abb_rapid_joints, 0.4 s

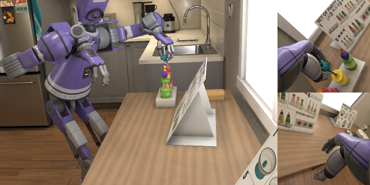R joints 72 79 -22 141 -113 96 -115, 405 -289 227, -1 0 -100, 97 -24 -1, 67, tips 15 6 125, 24 88 126, 7 88 125, -10 40 66. L joints 127 72 -79 137 73 -84 63, 432 214 239, -2 0 -100, -100 5 2, 25, tips 15 -27 124, 24 -66 125, 6 -67 125, -10 -42 56. Torso joints 392. Base. Camera 1312 -1229 548, -57 77 -28, 81 58 -6
T_ROB_R: MoveAbsJ [71.8,79.0,-21.7,141.5,-113.0,96.1,-114.8], vmax, fine, tool0;
T_ROB_R: g_MoveTo 66.6;
T_ROB_R: Set_thumb [15.1,6.2,124.6];
T_ROB_R: Set_index [23.5,87.7,125.6];
T_ROB_R: Set_middle [6.7,87.7,125.3];
T_ROB_R: Set_ring [-9.9,40.3,65.9];
T_ROB_L: MoveAbsJ [127.0,72.0,-79.2,137.0,73.2,-84.1,62.7], vmax, fine, tool0;
T_ROB_L: g_MoveTo 24.8;
T_ROB_L: Set_thumb [15.3,-27.2,124.3];
T_ROB_L: Set_index [24.0,-66.4,125.2];
T_ROB_L: Set_middle [5.8,-67.5,125.0];
T_ROB_L: Set_ring [-10.0,-42.1,55.9];
Set_torso [392.0];
Set_base [0.0,0.0,0.0];

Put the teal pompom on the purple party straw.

T_ROB_R: g_MoveTo 66.9;
T_ROB_R: Set_thumb [15.2,6.3,124.7];
T_ROB_R: Set_index [23.5,87.6,125.6];
T_ROB_R: Set_ring [-9.9,40.2,66.0];
T_ROB_L: MoveAbsJ [125.7,72.6,-79.8,138.6,70.5,-83.2,63.8], vmax, fine, tool0;
T_ROB_L: g_MoveTo 9.9;
T_ROB_L: Set_thumb [16.2,-38.2,121.6];
T_ROB_L: Set_index [22.9,-60.6,123.7];
T_ROB_L: Set_middle [5.8,-61.9,123.4];
T_ROB_L: Set_ring [-10.0,-42.1,55.8];
Set_base [0.1,-0.1,0.0];
